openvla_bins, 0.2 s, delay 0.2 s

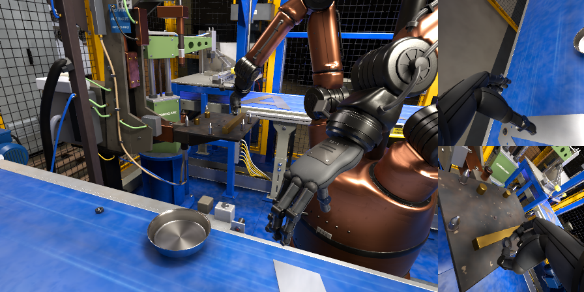R 59 -128 1069, -6 92 38, -14 -38 91, 10, tips 15 23 90, 15 54 91, 5 37 56, -8 35 50. L 112 96 360, -2 92 38, 86 -18 47, 81, tips 13 10 103, 18 -89 104, 3 -89 105, -11 -90 102. Camera 463, 2 -92 -38

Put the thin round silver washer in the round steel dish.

117 143 94 128 104 121 21 128 128 128 128 128 128 128 128 128 128 128 128 128 128 128 128 128 128 255 128 128 128 128 128 128 128 128 128 128 128 128
